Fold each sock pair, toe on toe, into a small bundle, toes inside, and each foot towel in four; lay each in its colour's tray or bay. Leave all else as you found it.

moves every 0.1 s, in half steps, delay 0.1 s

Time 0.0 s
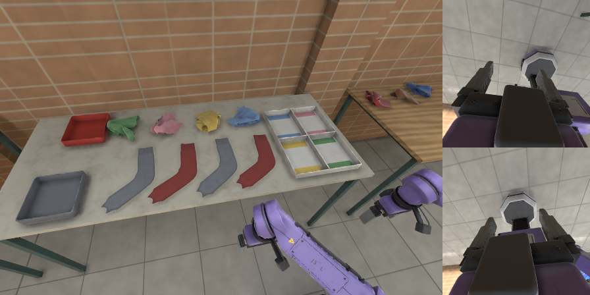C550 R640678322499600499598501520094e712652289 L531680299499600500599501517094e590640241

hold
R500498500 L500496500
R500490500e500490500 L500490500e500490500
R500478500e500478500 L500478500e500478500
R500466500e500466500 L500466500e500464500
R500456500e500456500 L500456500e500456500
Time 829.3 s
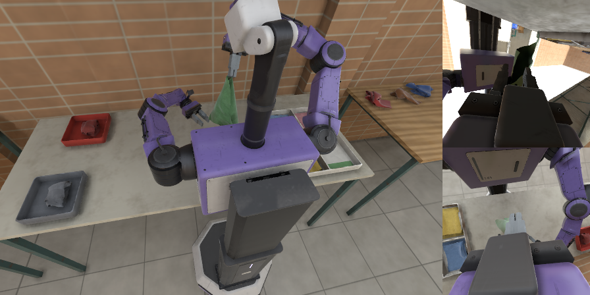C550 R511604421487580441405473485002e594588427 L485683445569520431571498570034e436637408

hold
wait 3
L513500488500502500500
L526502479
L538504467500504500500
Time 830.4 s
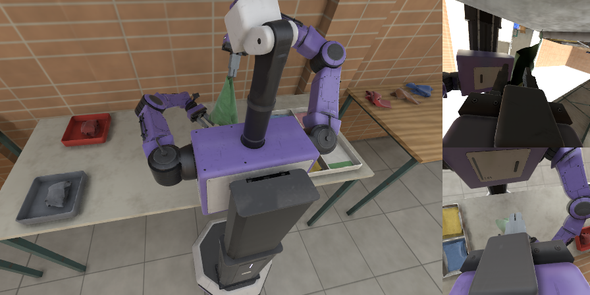C550 R512604421487580441405473485002e594588427 L493684438568519429573498569034e435632408

L539506464500504500500e495492498
L534506467
L528506469
L525504470
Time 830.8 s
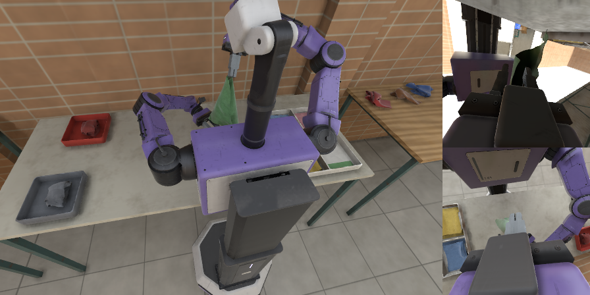C550 R512604421487580441405473485002e594588427 L500686431566519428574498567034e433630407

L523504471
L522504476
L521506476
L519506479
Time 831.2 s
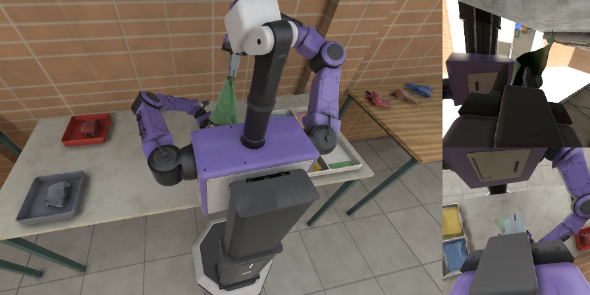C550 R511604421487580441405473485002e594588427 L504687427566519428574498567034e433628407

L517506482500500500503
L514504486500500500503
L512504487500500500503
L508502492500500500495
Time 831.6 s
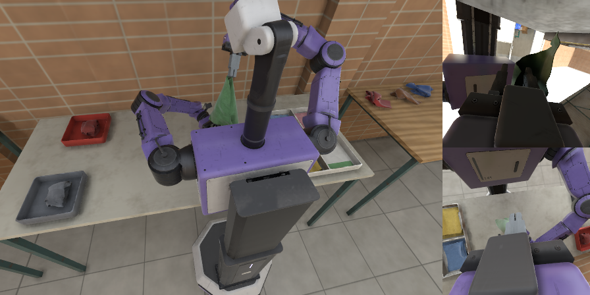C550 R511604421487580441405473485002e594588427 L507688423566519428574498567037e433628407

hold
hold
L500500500500500500505
hold
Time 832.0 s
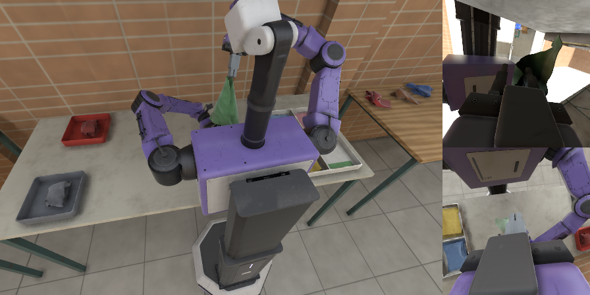C550 R512604421487580441405473485002e594588427 L508688423566519428574498567035e433628407

hold
hold
hold
hold
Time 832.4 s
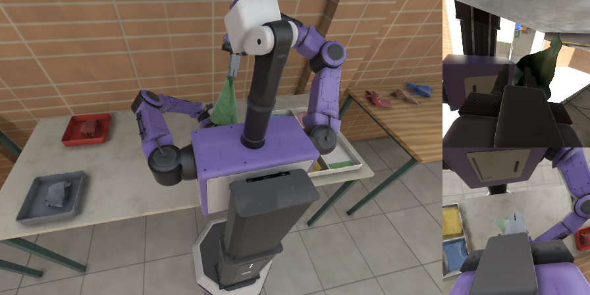C550 R511604421487580441405473485002e594588427 L508688423566519428574498567032e433628407

hold
hold
hold
hold
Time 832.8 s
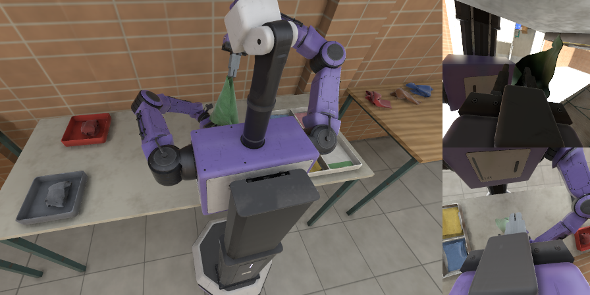C550 R511604421487580441405473485002e594588427 L508688423566519428574498567032e433628407

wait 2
L500500500500500500490
L502502499500500500480
hold
L501504497500500500496
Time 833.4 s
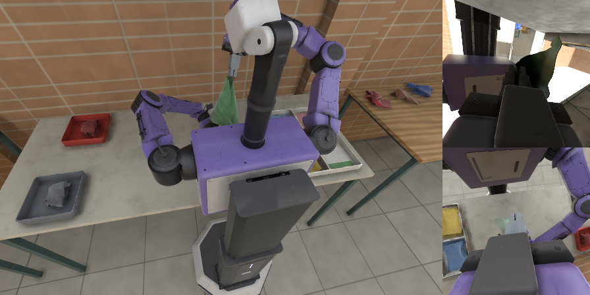C550 R511604421487580441405473485002e594588427 L508688423566519428574498567012e433628407

hold
hold
hold
hold
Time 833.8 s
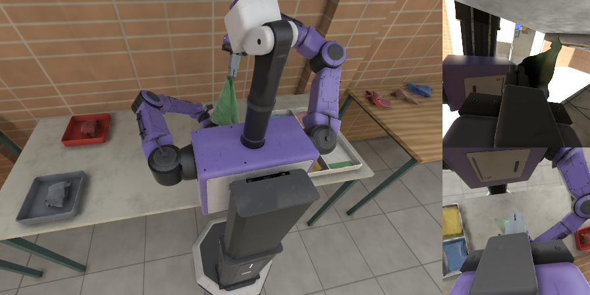C550 R511604421487580441405473485002e594588427 L508689422566519428574498567007e433628407

hold
hold
hold
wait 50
R502500504497510499500 L496496500503494501500
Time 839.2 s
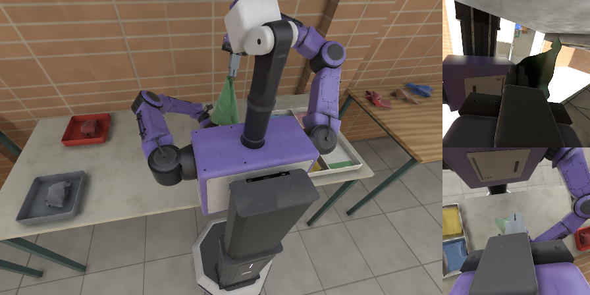C550 R511604421487580441405473485002e594588427 L508689422566519428574498567007e433628407

R503502507494520496500 L489492500503488503500
R505502511491528495500 L480490499505484507500
R506504515491530495500 L477490501505484507500
R508504514492530497500 L473490502505484507500
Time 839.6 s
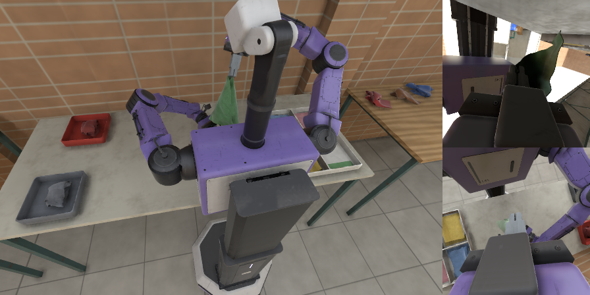C550 R512604422481578440403475497002e596589427 L506688422570522433569498572007e430625405

R509504516492530497500 L471492503505484507500
R508504514492530497500 L469490504505484507500
R508504514491530495500 L467490505505484507500
R508504514491530495500 L467488505504484505500
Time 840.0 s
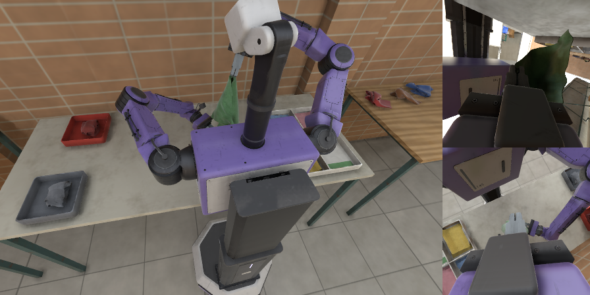C550 R513605425472576441404477516002e602590426 L501686423576527441562498578007e423620401

R509504516491530495500e531510496 L467486505504484505500
R509502518491532495500 L468486502505484507500
R510502520491532495500 L469484504503484507500
R510504520491530495500 L470484506503484507500
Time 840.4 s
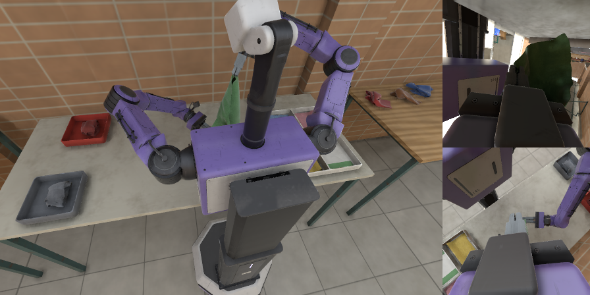C550 R515606428464573443408482535002e607591425 L495684424580532449554498584007e417615396

R508504520491530495500 L470484506505484507500
R508506518491530495500 L473484507505484507500
R508506518494530496500 L475482508505484507500
R508506518495528498500 L478482509504484509500
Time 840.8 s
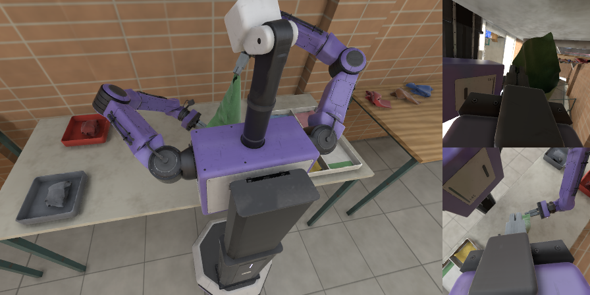C550 R516606431456572446416487552002e612592423 L490681425583536458545498589007e413611390

R510504520494528500500 L479482511503486512500
R513506521494526500500 L477480514504486516500
R514506524492526501500 L478478515504486516500
R515508526494526500500 L478474520504486516500
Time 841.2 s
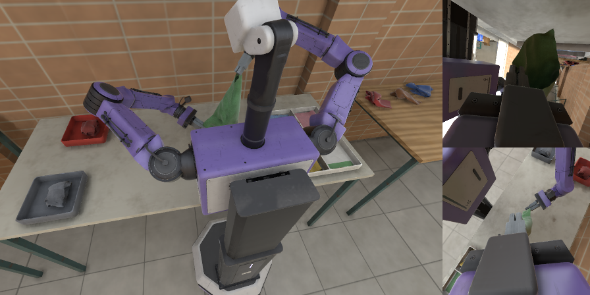C550 R518608436446570452427490567002e618593421 L486677427584545468536499593007e410604383

R515508526494526500500 L477472523502486516500e496470474
R516506528494526502500 L478470524502486516500
R518506527494524502500 L478468524503486518500
R518506527494524502500 L478468526505486517500
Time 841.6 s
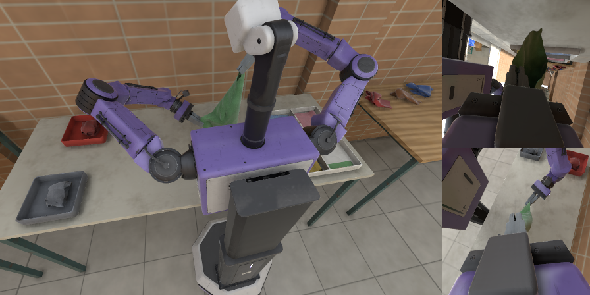C550 R521609440440568458437492577002e622595419 L483673431582552475529500596007e409600380

R516506528494524500500 L479468528504486516500
R513506527494526500500 L481470527504486516500
R513506527494526500500 L480472525502486516500
R512508525494526502500 L482472525502486516500
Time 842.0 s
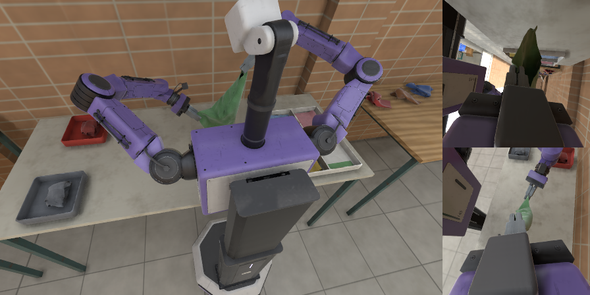C550 R523610445433566466451495587002e627597416 L478667436577562484520500598007e411593375

R514508523494526502500 L484472524502484516500
R512508519493526503500 L487474521505486517500
R512506519494526500500 L488476518505486517500
R509504516494524500500 L487480516504486516500
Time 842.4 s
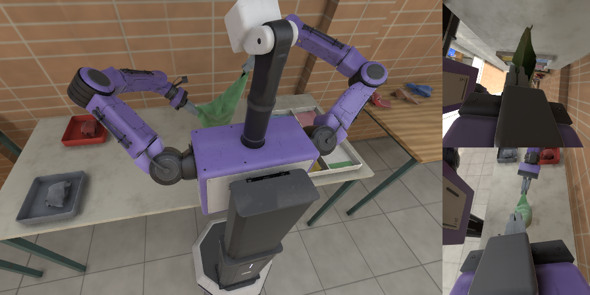C550 R526612449427563474465498594002e631599413 L476662440572569492511500599007e414587372

R508504514494524500500 L488482513504486516500
R504502509496516502500
hold
R501500502 L498498501501498502500
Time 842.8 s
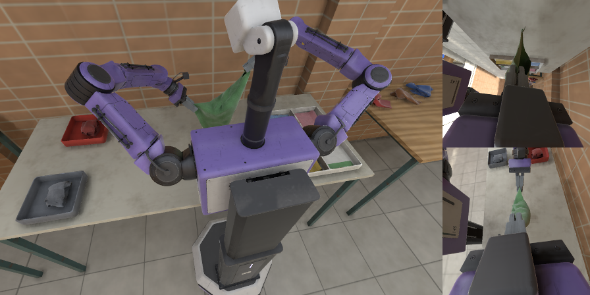C550 R527612451424562480475500597002e633600412 L474660442567574498505499600007e416583370

L498500501
hold
hold
hold
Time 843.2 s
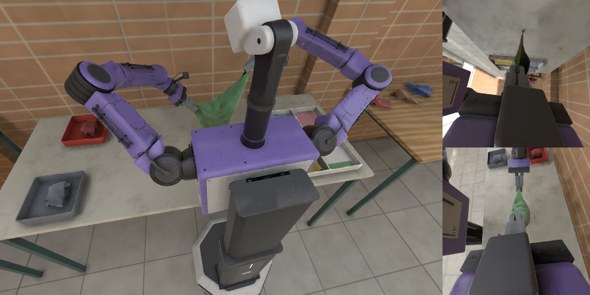C550 R527612451424562480475500597002e633600412 L474660442567575498504498600007e416583370

R503510507499502503500 L495496504500498506500
R504520516 L489492511501494513500
R508532525498502505500 L485488517501492519500
R511536532498502505500 L483486522502492521500
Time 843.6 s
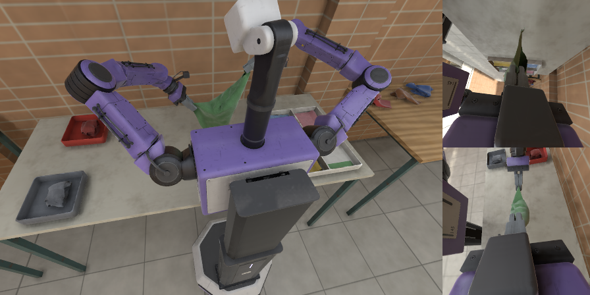C550 R527614453424561480475500597002e633601412 L473659443563577500502498600007e417581370

R513542538499502507500 L479484528502492521500
R513544542 L475482530502492521500
R512548545500502504500 L472480531504492520500
R512548545500502504500e498526516 L472480531504492520500
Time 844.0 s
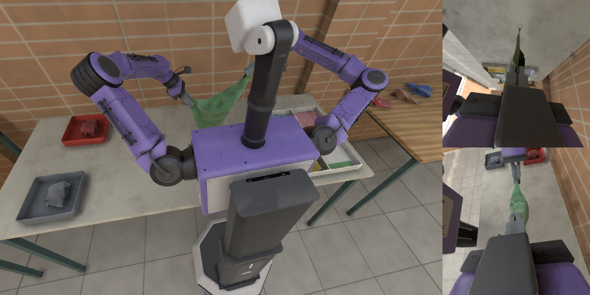C550 R529621459421558480476500597002e634604413 L469657448553585504498497600007e423577370

R512550545499502507500 L472480533504492520500
R515552546 L474480532502492521500
R514552544499502507500 L475480534502492521500
R514552544 L474480532502492521500e526490511
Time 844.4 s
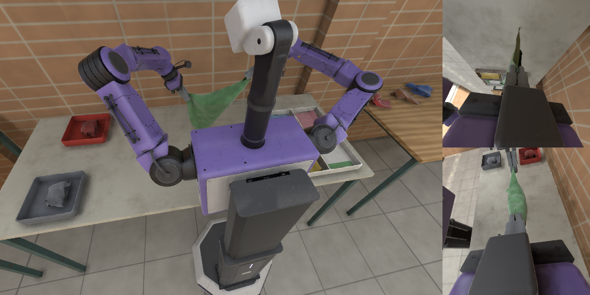C550 R532632468419555480477501597002e633610417 L464653454541591508493495600007e431573372

R512548540500502504500 L474480532503492518500e526492511
R512544540500502504500 L476480531503492518500e529492512
R509540537500502506500 L477482529504492520500
R510538535499502507500 L478484524502492521500
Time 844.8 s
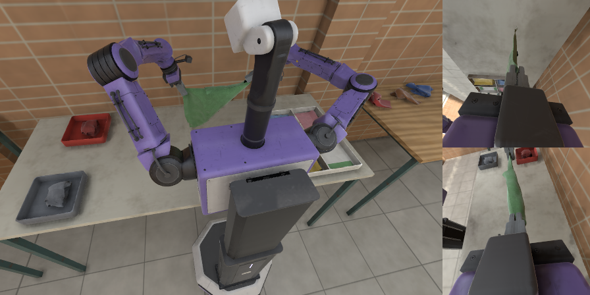C550 R534640476417552481477500597002e632613419 L459649460530595511489492599007e436571374

R508532529 L482488520502492521500
R507526523498502505500 L485490517504492520500
R505520517500502504500 L487494512504492520500
R505514511500502504500 L490496508504492520500
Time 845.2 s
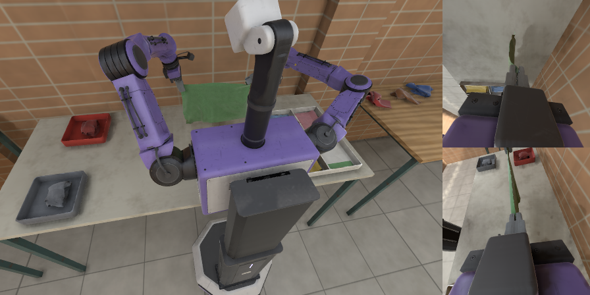C550 R535644480415549481478501598002e631615421 L457648463519597513486489598007e440570375

L493498503
hold
hold
L496500500
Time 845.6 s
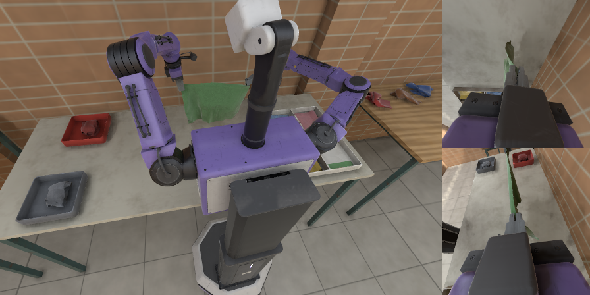C550 R535646481414547481479500598002e631616422 L457648464511598515484487598007e445569375

hold
hold
hold
hold
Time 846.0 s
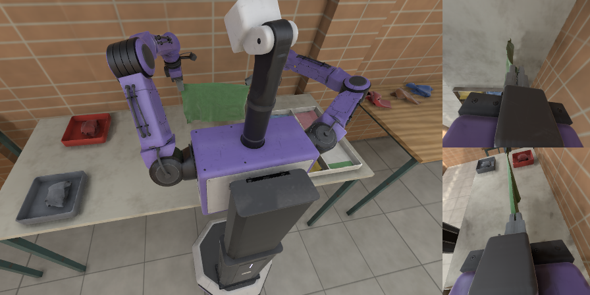C550 R535646481414547481479500598002e631616422 L456648464511598515484487598007e445569375

hold
R500504515 L494508511503500501500
R500508530 L489518526
R495512545 L484530541504500500500
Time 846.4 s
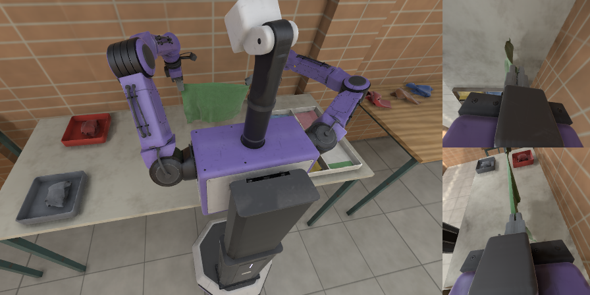C550 R535646482414547481479500598002e630616422 L456648465511598516484486598007e446569376

R493514552 L480538551504500500500
R494516554 L481542553507500501500
R495514550 L484544550507500501500
R497516540 L489542537507500501500
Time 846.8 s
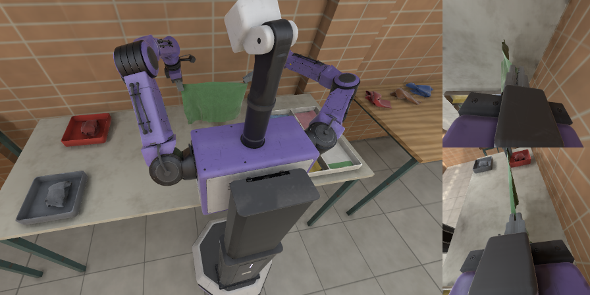C550 R533649491414547481478500598002e624617427 L454655474510598518484483597006e445573382

R499518529 L493540525
R504524509 L494540507504500500500
R507528491 L496538491
R512534471 L501538471
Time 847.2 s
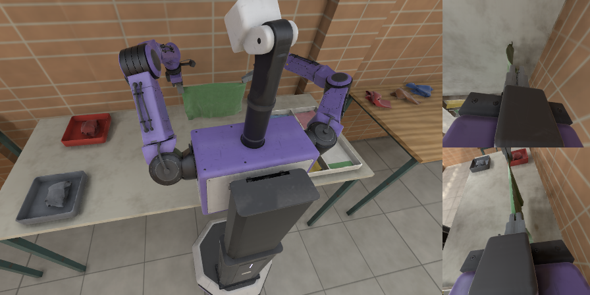C550 R532653494414547481479500598002e620619430 L453663477510597521484481597007e445577387

R516536459 L505534459e491488482
R518530449 L507530448498500501500e490484476
R520524442 L508526441496500500500
R518518434 L510524435
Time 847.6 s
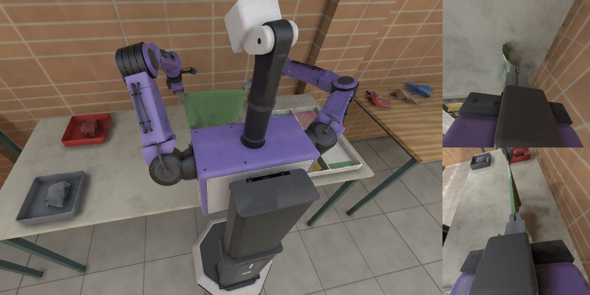C550 R534658488414547482479500598002e624620427 L454667471509597521484481597007e445575385

R520518427 L511524433495500498500
R520522427 L512524430493500499500
R520528427 L512528430488500498500
R517536430 L510532431488500496500
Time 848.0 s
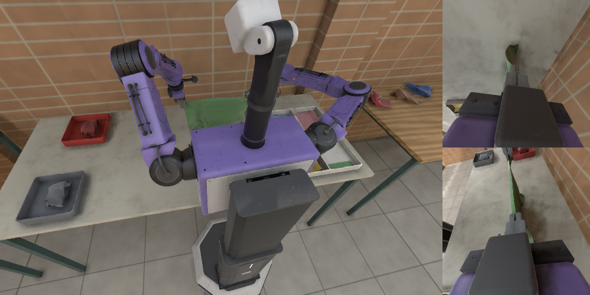C550 R537663474414547482479500598002e635621418 L457672458510598517484485597007e445571379

R516540433 L510538431488500496500
R514540434 L509540432488500496500
R512536435 L509542432487500499500
R514536438 L508542434486500497500
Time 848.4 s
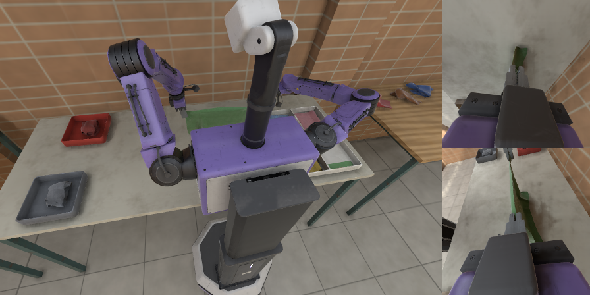C550 R539670463414547482479500598002e641624411 L459679447512599510484492598006e445570377

R515536442 L506542437486500497500
R516538444 L505542439486500497500e486506502
R515538446 L505542439486500497500e486506503
R517538446 L506540441486500497500
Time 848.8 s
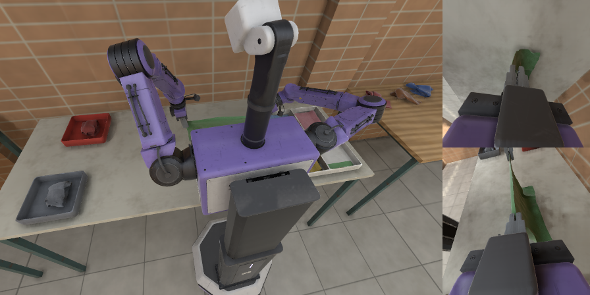C550 R541675454414547482479500598002e645627407 L460685438513599503483499599007e444570377

R517536447 L507536443486500497500
R518532445 L508532445488500496500
R518528445 L508530445488500498500
R516526444 L508528445490500497500
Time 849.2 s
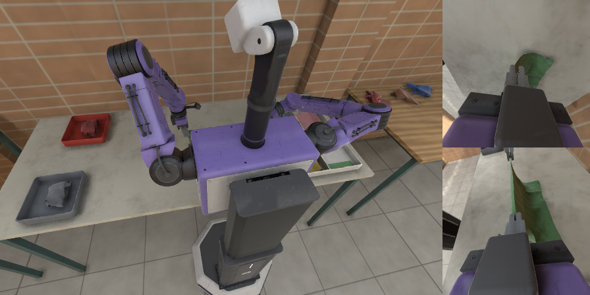C550 R543682445414547482479500598002e648630400 L462691428515599496483507598006e443571378

R511522443 L510524446490500497495
R508522451 L513520452490500497500
R506518463 L510514461490500497500
R503512477 L507510475
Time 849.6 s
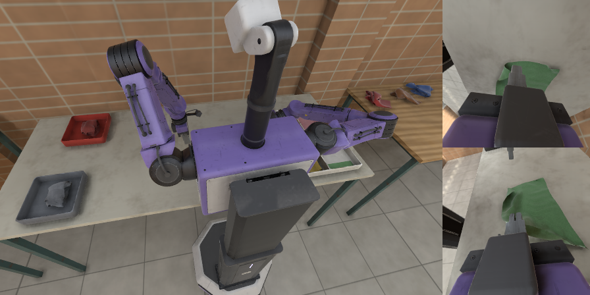C550 R545686436414548482479500598002e651633392 L464695419516598490483512598000e443571379

L504504488
hold
hold
hold
hold
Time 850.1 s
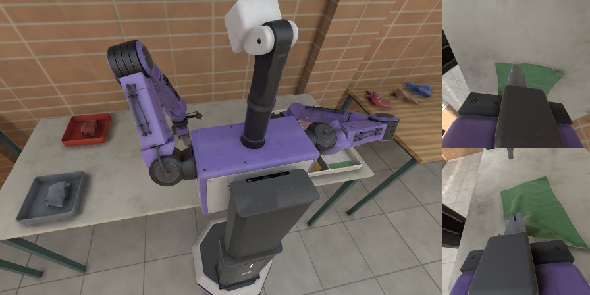C550 R546687433414548481479500598002e652634390 L464696417517598488484514598000e443572379

L502502499500500500514
L510508494501498502508
L521516489502496506510
L532526483503494507500
L537530480506494508505
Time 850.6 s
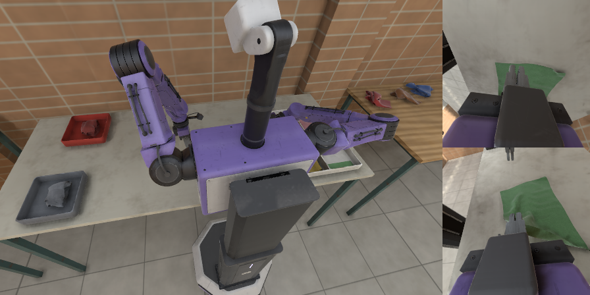C550 R545687433414548481479500598002e652634390 L466697416516598489483514597010e445571380

L542534476506494508500
L544534475506494508506
L545534473505494507500
L543534474505494507505
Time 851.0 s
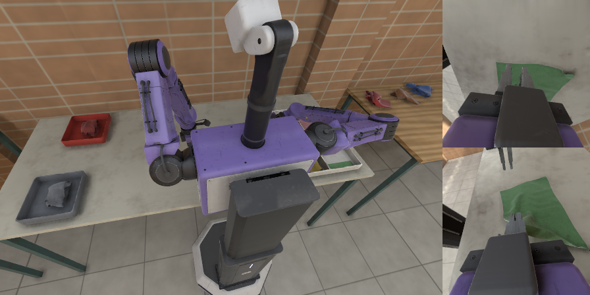C550 R546687433414548481479500598002e652634390 L474704412510599493478510597021e458572384

L541534474505494507500
L538532478503494507500
L525522483502496506500e538512513
Le509506507
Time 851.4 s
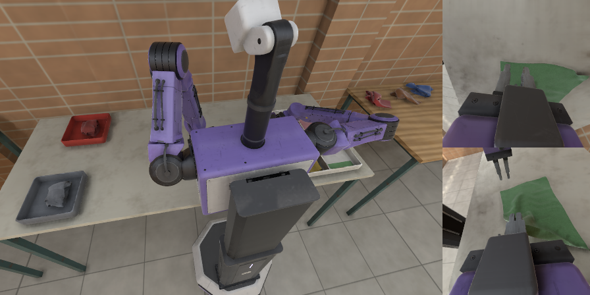C550 R546687433414548481479500598002e652634390 L480709408506600495474506596026e467574387

L505504496502500499505
L510512494503498501500
L521520489504496505500
L521518489e532512509
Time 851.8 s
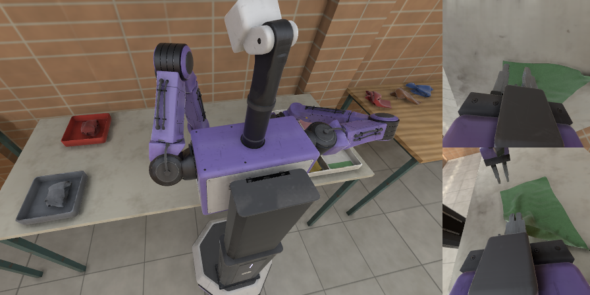C550 R545687433414548481479500598002e652634390 L482711407505600496473505596031e469575388

Le503508507
Le478504509
Le473502507
Le469504508
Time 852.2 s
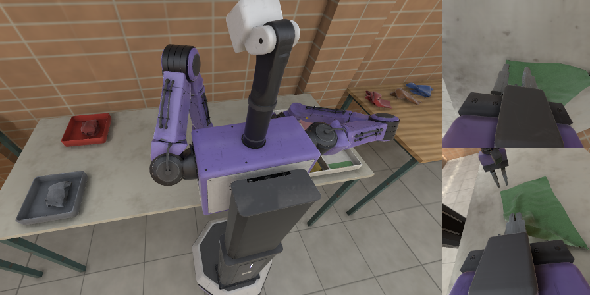C550 R546687433414548481479500598002e652634390 L485713405503600497472503596031e472577389

L502502499500500500505
L511506495502498504500e510506504
L517512493502496506500
L512510493
